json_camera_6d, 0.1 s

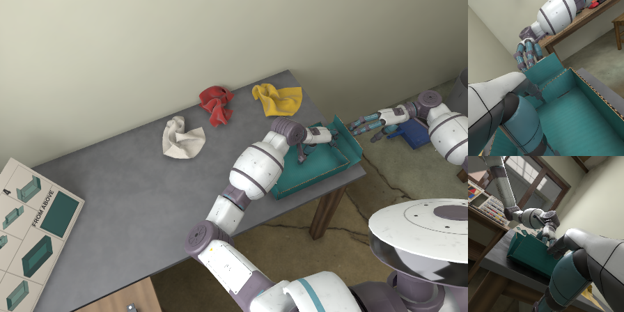R 501 -79 1456, -63 53 57, -74 -20 -64, 119, tips 21 -14 152, 30 131 153, 6 130 155. L 320 -16 1447, 16 46 87, -88 46 -9, 119, tips 22 18 150, 29 -128 154, 6 -134 152. Base. Camera 2007, -4 -52 -85
{"right": {"position": [0.501, -0.079, 1.456], "rotation": [0.229, 0.827, -0.514, -0.740, -0.195, -0.643], "gripper": 0.119, "thumb": [0.021, -0.014, 0.152], "index": [0.030, 0.131, 0.153], "middle": [0.006, 0.130, 0.155]}, "left": {"position": [0.320, -0.016, 1.447], "rotation": [0.440, 0.757, -0.483, -0.884, 0.459, -0.086], "gripper": 0.119, "thumb": [0.022, 0.018, 0.150], "index": [0.029, -0.128, 0.154], "middle": [0.006, -0.134, 0.152]}, "base": [0.000, 0.000, 0.000]}

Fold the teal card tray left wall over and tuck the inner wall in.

{"right": {"position": [0.495, -0.084, 1.453], "rotation": [0.271, 0.819, -0.506, -0.748, -0.151, -0.646], "gripper": 0.119, "thumb": [0.022, -0.013, 0.152], "index": [0.030, 0.132, 0.153], "middle": [0.006, 0.130, 0.155]}, "left": {"position": [0.320, -0.013, 1.452], "rotation": [0.436, 0.759, -0.483, -0.882, 0.468, -0.061], "gripper": 0.119, "thumb": [0.022, 0.017, 0.150], "index": [0.029, -0.133, 0.152], "middle": [0.006, -0.133, 0.152]}, "base": [0.000, 0.000, 0.000]}
